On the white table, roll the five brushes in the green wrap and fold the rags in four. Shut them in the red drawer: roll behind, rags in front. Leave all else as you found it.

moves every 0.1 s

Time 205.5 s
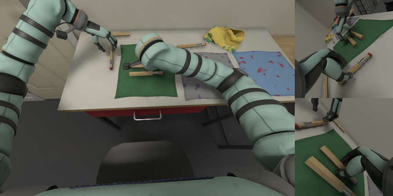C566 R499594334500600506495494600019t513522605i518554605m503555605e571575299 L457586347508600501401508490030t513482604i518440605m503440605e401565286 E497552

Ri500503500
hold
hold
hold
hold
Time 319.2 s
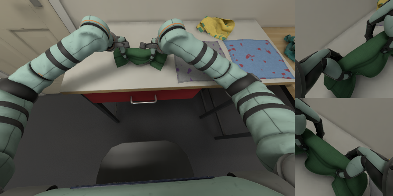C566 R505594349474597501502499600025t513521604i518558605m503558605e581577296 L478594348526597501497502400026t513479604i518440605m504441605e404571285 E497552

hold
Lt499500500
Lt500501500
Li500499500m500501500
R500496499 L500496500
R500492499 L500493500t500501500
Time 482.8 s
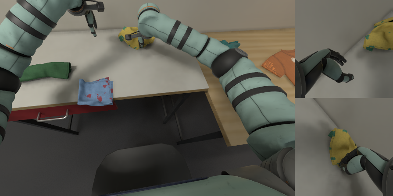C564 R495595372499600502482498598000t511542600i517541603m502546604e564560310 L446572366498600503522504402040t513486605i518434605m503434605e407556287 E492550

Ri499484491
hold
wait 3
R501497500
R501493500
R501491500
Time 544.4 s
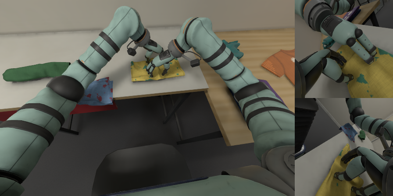C564 R512595327498600500401498486037t513513604i518563606m503564605e592578295 L510594343502600501401502487039t512486604i518435605m503435605e440572291 E492550

Rt501517498i500490498m500495499 Lt502480496i500511498m500506499
Rt502523495i500487497m500494499 Lt503473493i499516497m500509498
Rt502523493i500486496m500492498 Lt503471489i500519494m500511497
Rt501513496i500491498 Lt502483494i500512497
Rt500502500i500498500m500496500 Lt500497500i500504499m500503500
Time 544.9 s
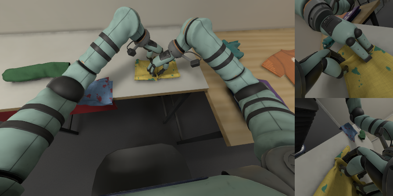C564 R512595327498600499401498486003t513536600i518550603m503555603e592578294 L510595342503600501401503487002t515461599i518448603m503445603e440572290 E492550

Rt500498502i500500501m500499501 Lt499502502i500502500m500502501
Rt500495502i500502501 Lt499504503i500500501
Rt499488504i500505502m500501502 Lt499504502m500501501
Rt499488503i500505502 Lt499503502m500501501
Rt500493502i500502501m500500501 Lt499500500i500501500m500501501
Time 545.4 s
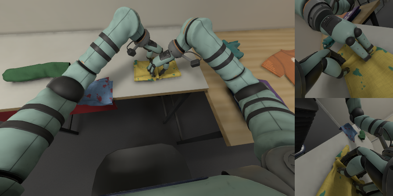C564 R512595327498600500401498486015t513527604i518554605m503555605e592578294 L510595343503600501401503487006t514466602i518449604m503447604e440572290 E492550

Rt500501500 Lt500494498i500504499m500503500
Rt501510498i500494499m500497499 Lt500493498i500505499m500503500
Rt502517495i499490497m500495498 Lt500494498i500504499
Rt502519493i499488496m500493498 Lt501492497i499505498m501503499
Rt503520490i499486494m500492497 Lt502483492i499511496m501507498
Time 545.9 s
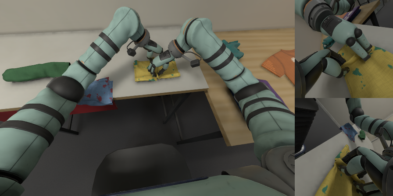C564 R512595327498600499401498486001t513536602i517548604m503551604e592579294 L510594343503600501401503487003t514465602i517450604m503448604e440572290 E492550

Rt503522489i500484493m500492497 Lt502479489i499514494m501508497
Rt504524487i500482492m501492497 Lt503477487i500516493m500509497
Rt503525486i498481491m501492497 Lt503476486i500517492m500510496
Rt503526485m501491496 Li499518492
Ri499480490m500491496 Lt502476486
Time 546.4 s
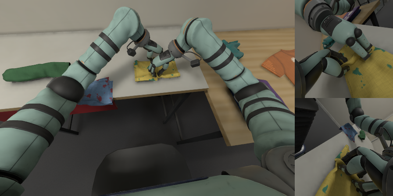C564 R512595327498600499401498486000t513537602i518549604m504549604e592579294 L510594343503600501401503487000t516463601i522450604m503450603e440572290 E492550

Lm500510496
Rt504526484i498479490
Rm500490496 Lt502476486i497519491
hold
Li498520491
Rt505527484
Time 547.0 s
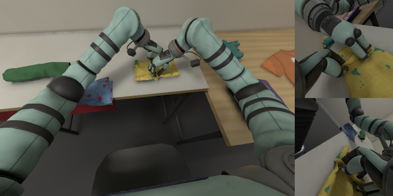C564 R512595327498600499401498486000t513537602i518548605m503549604e592578294 L510594342503600501401503487000t513462601i516449604m502451603e440572290 E492550

hold
R499496499500500499500i498479489m501490495 L499498500500500501500t503476486
R499492499 L499493499500500502500
R499489499500500499500 L499490499m502509496
R500488498501500498500 L499488498500500501500t503475485
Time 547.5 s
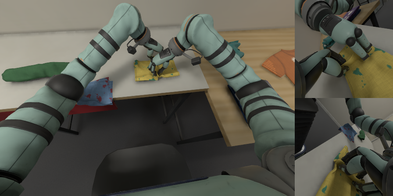C564 R512592326499600499401499486000t513537602i518548605m503548604e592576295 L510592342501600501401501487000t514462601i518449604m503451604e440570291 E492550

R500484497 L500484497i498521490
R500480497500500500500 L501480496
R500478498 L501478497
R501478498e498489506 L500477498m500510496
R501478497e498490505 L500477497
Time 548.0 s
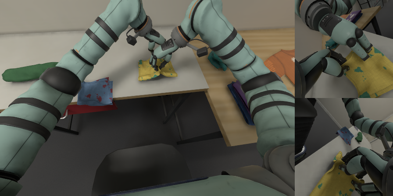C564 R513582326500600500401500486000t513537602i518548605m503548604e593569298 L511582342500600501401501487000t516462602i520450604m504451604e440565293 E492550

R501479496 L501478496
R501481493500500497500 L501481493500500498500
R501482491500500495500 L501483491500500495500
R501482490501500495500 L501484490501500494500t502474485
R501483490501500494500 L500485490501500494500
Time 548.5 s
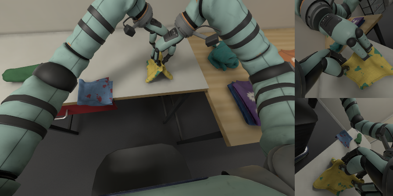C564 R514573322506600501401506486000t513537602i518548605m503548604e594560300 L512573338506600502401506487000t516462602i520450604m505452605e439562293 E492550

R500484491500500494500 L499485490500500494500
R499484492500500495500 L499484490500500494500i496521490
R500483491501500495500 L499483491501500494500t502474484m499511494
R501483490501500494500 L499484491501500495500
R501489494 L499489494500500497500i497522490m500511495
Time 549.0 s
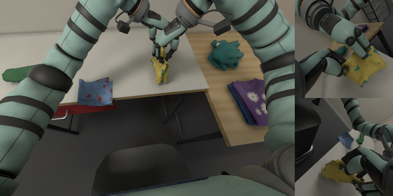C564 R515564318517599502402517487000t513537602i518548605m503548604e593549303 L512565334517599503402517487000t515462602i519449605m503452604e435563293 E492550

L499495497
R500498499
hold
Li497523489
hold
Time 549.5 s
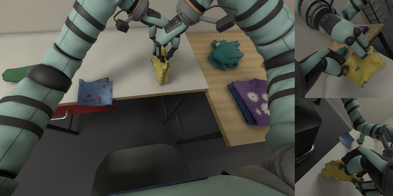C564 R515563318517598502402517487000t513537602i518548605m503548604e593547303 L512564334517598503402518487000t515462602i519450605m503452605e435563293 E492550

Lt503473484
hold
hold
Lm501511494
hold
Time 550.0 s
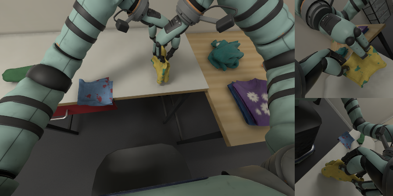C564 R515563318517598502402517487000t513537602i518548605m503548604e593548303 L512564334517598503402518487000t515462602i519450605m504452605e435563293 E492550

hold
hold
hold
hold
hold
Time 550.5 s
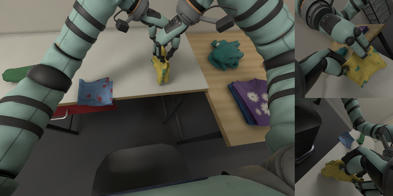C564 R515563318517598502402517487000t513537602i518548605m503548604e593548303 L512564334517598503402518487000t515462602i519450605m505452605e435563293 E492550

R487498496500500504500 L487497496500500504500
R474497493499500507500 L475496494499500508500
R470497491499500508500e481517507 L470496492498500510500
R470498490499500509500 L469495492498500510500
R470497489499500510500 L470495490499500510500e483489499
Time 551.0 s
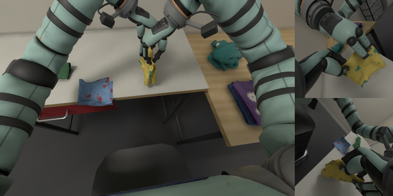C564 R503563315505600500401505486000t513537602i518548605m503548604e586553306 L500563331504600501401504486000t515462602i519450605m505452605e426558293 E492550

R470497489499500509500 L471496488499500510500
R473500490499500508500 L474500489498501510500
R476502492499500507500 L478503491498501509500
R478504492500500507500 L480504493498500509500
R479505492500500507500 L480503494498500510500t502472483
